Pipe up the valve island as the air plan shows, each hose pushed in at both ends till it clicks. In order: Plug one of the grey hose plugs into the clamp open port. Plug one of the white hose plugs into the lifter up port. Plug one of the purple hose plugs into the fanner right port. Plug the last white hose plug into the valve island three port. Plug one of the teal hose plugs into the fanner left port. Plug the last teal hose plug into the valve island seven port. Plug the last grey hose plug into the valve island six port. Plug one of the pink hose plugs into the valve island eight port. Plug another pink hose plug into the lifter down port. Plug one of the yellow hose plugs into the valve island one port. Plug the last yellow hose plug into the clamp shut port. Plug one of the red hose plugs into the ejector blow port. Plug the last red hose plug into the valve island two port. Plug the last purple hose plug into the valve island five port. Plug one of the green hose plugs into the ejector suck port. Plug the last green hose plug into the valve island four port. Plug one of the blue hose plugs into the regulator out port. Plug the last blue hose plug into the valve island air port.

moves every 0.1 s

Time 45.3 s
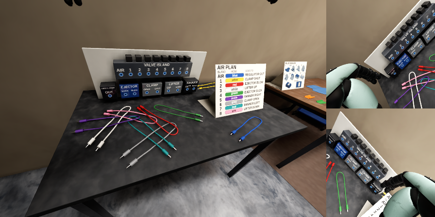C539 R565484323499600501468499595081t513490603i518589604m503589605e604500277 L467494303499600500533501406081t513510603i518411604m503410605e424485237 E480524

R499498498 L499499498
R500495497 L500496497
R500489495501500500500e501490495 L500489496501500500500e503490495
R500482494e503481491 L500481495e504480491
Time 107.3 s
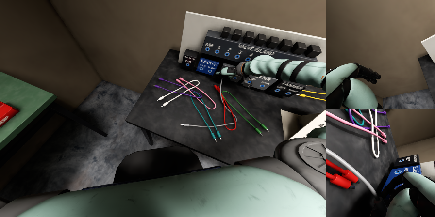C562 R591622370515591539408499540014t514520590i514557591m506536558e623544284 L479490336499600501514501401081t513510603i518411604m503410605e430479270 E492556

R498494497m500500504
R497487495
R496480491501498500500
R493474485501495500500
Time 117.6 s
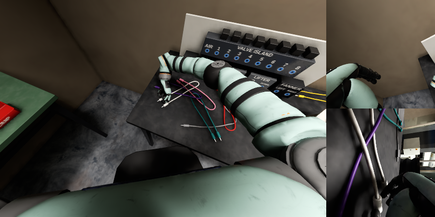C562 R499632336453582468554499416013t514521590i514558591m506536562e548565316 L479491336499600501514501401081t513510603i518411604m503410605e430480271 E492556

R502499498
hold
hold
hold
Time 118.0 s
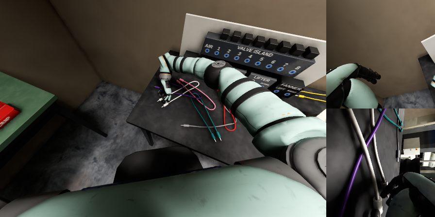C562 R499632336453582468554499416013t514521590i514558591m506536562e548565316 L479491336499600501514501401081t513510603i518411604m503410605e430480271 E492556

hold
R500499498
R500500498
R501500498
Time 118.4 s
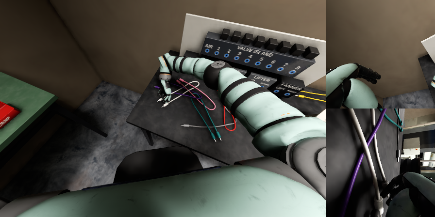C562 R499633336453582468554499416013t514521590i514558591m506536562e548566316 L479491336499600501514501401081t513510603i518411604m503410605e430480271 E492556

R501500498
hold
R500500498
hold
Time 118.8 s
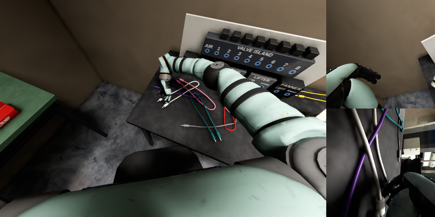C562 R499633336453582468554499416013t514521590i514558591m506536562e547566316 L479491336499600501514501401081t513510603i518411604m503410605e430480271 E492556

R501500498
hold
R500498498
hold
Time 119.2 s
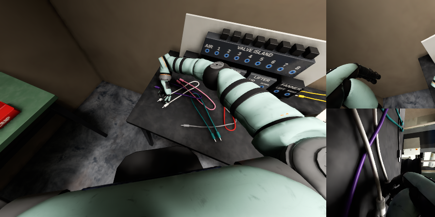C562 R499634336453582468554499416013t514521590i514558591m506536562e547566316 L479491336499600501514501401081t513510603i518411604m503410605e430480271 E492556

hold
hold
hold
hold
R501498498t500501500i500499500
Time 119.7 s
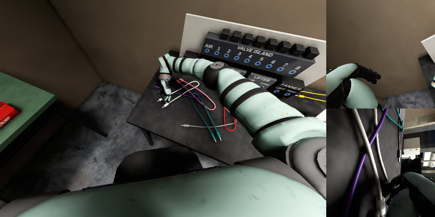C562 R499634336453582468554499416013t514521590i514558591m506536562e547566316 L479491336499600501514501401081t513510603i518411604m503410605e430480271 E492556

R501497498t501505500i501495500
hold
Rt500504500i500495500
Ri500495500
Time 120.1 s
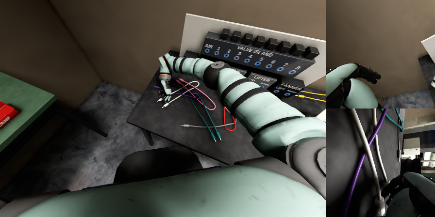C562 R500633336453582468554499416006t515525590i515552591m506536562e548566316 L479491336499600501514501401081t513510603i518411604m503410605e430480271 E492556

Ri501495500
Rt500502500i501495500
Rt500500499i500499499
Rt500503498i500497498m500500498
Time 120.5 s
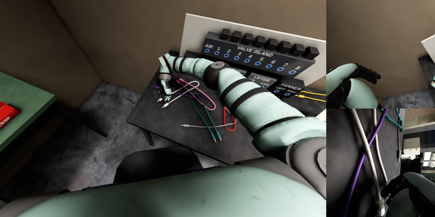C562 R500633336453582468554499416005t514525590i515549592m506536562e548566316 L479491336499600501514501401081t513510603i518411604m503410605e430480271 E492556

Rt501506497i501495496m500500497
R500497498i501494497
R500495498t501507497i501493497m500500497
R501493498m500500497
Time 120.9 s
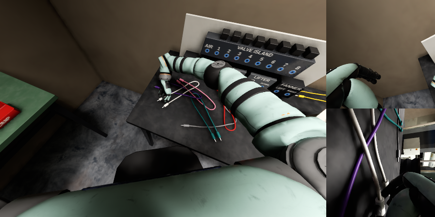C562 R499632336453582468554499416003t515527589i515548591m506536558e548565316 L479491336499600501514501401081t513510603i518411604m503410605e430480271 E492556

R504488498500504500500
R506482498499509500500t501507498m500500497
R510479497499513500500
R514480496500516500500
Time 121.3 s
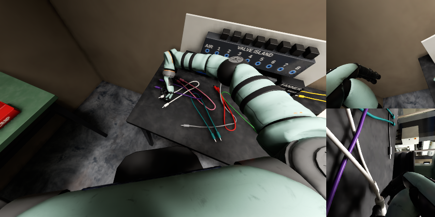C562 R503625336449582476541498409003t515527590i515548591m506536555e559563318 L479491336499600501514501401081t513510603i518411604m503410605e430480270 E492556

R519482495500517500500m500501498
R524485494499518500500
R527487493499518500500
R530489492499518500500
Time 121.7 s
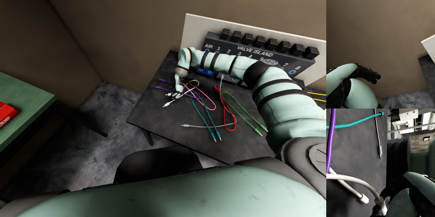C562 R513619334445583491514499401003t515527590i515548591m506537553e581562315 L479491336499600501514501401081t513510603i518411604m503410605e430480271 E492556

R533490492499518500500
R535491492500517501500
R535493492500517501500
R535494492499517500500
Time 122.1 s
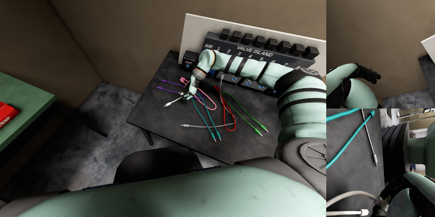C562 R528616332444582507487499401002t514528590i515547591m506537553e602561304 L479491336499600501514501401081t513510603i518411604m503410605e430480271 E492556

R534496492499517500500t501508497i501493497m500500499
R532497493499517500500
R531498493499517500500
R531499493499518499500
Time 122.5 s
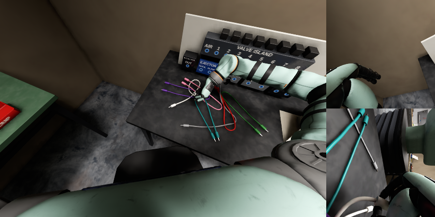C562 R544616330448583521460498408001t514528590i516546591m506538552e617558291 L479491336499600501514501401081t513510603i518411604m503410605e430480271 E492556

R531499494499518499500
R532498494499517500500
R533498494500517500500
R533499494500517499500
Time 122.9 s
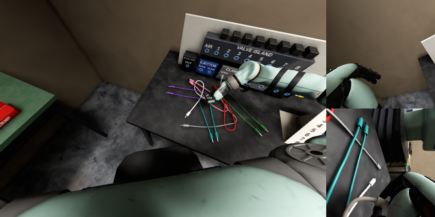C562 R559616329456583534437498423001t514528590i516546591m506538552e627551278 L479491336499600501514501401081t513510603i518411604m503410605e429480271 E492556

R532499495499517499500
R532499496499517500500t503508496
R533499496499517499500
R532500497499518499500
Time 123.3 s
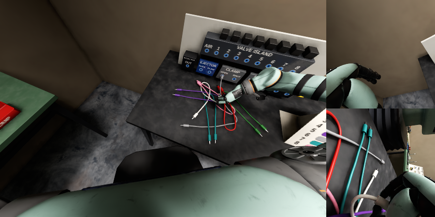C562 R574616328467584543418497442000t515529590i516546591m506538552e631542267 L479491337499600501514501401081t513510603i518411604m503410605e429480271 E492556

R531500498500518499500
R531500499500517499500t501508496i501493497
R531500500499517499500
R530500501499517499500
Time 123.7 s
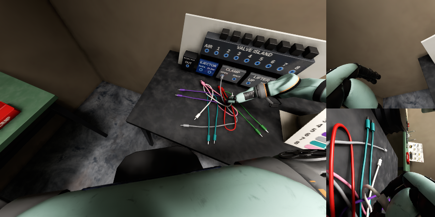C562 R589617329481585549406498466000t516532589i516543591m506538551e632534261 L479491337499600501514501401081t513510603i518411604m503410605e429480271 E492556

R529500502500518499500t499506497i501493496
R527500503500518499500t499506498
R525500505500517500500i501494497
R525500508500517500500t500505498i501495498
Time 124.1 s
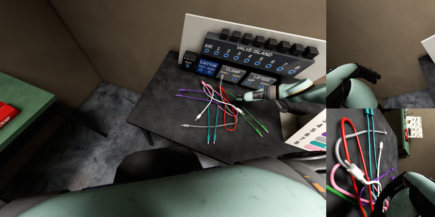C562 R602618331495585552400498493000t515533589i517542590m506537552e631529259 L479491337499600501514501401081t513510603i518411604m503410605e429480271 E492556

R525501512499518499500t500506498
R498498498500499500500t500507497i500494497
hold
Ri500493496
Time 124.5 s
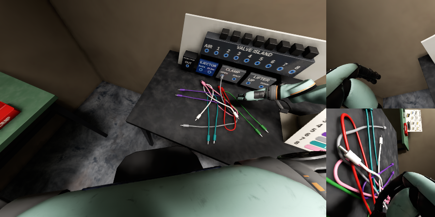C562 R603618332496585552400498496000t515533590i517541591m506537552e631529259 L479491337499600501514501401081t513510603i518411604m503410605e429480271 E492556

Rt501507496
hold
Rt501508496
R497491499t501505497i500496497m500500501
